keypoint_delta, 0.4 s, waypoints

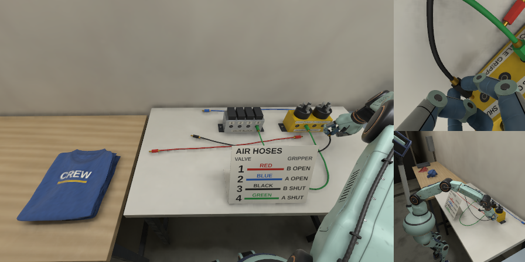R 646 610 538, -4 96 29, -16 -29 94, 19, tips 0 28 100, 9 6 141, -13 -1 142. Base. Camera 670, 0 74 67, 100 0 0

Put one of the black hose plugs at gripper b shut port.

R499502503497496515501505486t500500500i484495490m517500491 B500500500
